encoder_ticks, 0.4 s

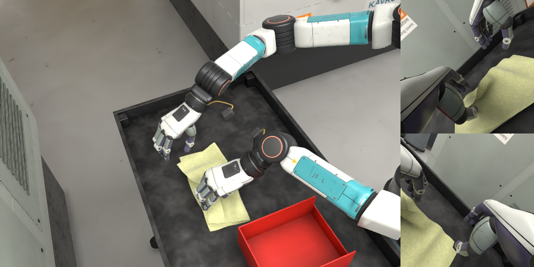R joints 80 42 -66 80 55 -54 27, 734 -209 910, 21 5 -98, 95 21 21, 50, tips 15 15 122, 21 80 123, 4 80 123, -13 80 119, -28 82 106. L joints 85 15 -83 83 31 -65 67, 689 -63 877, 26 -5 -97, -95 17 -26, 45, tips 15 -18 122, 21 -78 124, 4 -78 123, -13 -78 119, -28 -80 107. Torso joints 304. Camera 853 438 1698, -19 -64 -74, -93 36 -8
2954,2528,1300,2963,2671,1430,2354,50,15,15,122,21,80,123,4,80,123,-13,80,119,-28,82,106,3011,2224,1103,2992,2406,1304,2807,45,15,-18,122,21,-78,124,4,-78,123,-13,-78,119,-28,-80,107,304

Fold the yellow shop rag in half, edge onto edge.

2954,2528,1300,2962,2671,1430,2355,50,15,15,122,21,80,123,4,80,123,-13,79,120,-28,82,107,3010,2226,1102,2994,2404,1306,2806,43,15,-23,122,21,-82,124,4,-74,123,-13,-75,119,-27,-76,107,304
